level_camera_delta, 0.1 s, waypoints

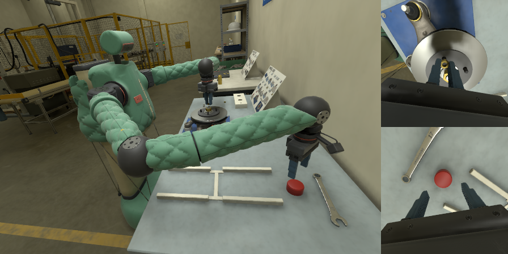R 313 432 452, 0 100 0, -81 0 -58, 72. L 68 355 990, 0 100 0, 77 0 -64, 16. Base. Camera 535, -6 45 89, 99 12 0

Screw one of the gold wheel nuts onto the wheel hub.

R500500500500500500500 L499504500500500500484 B500500500
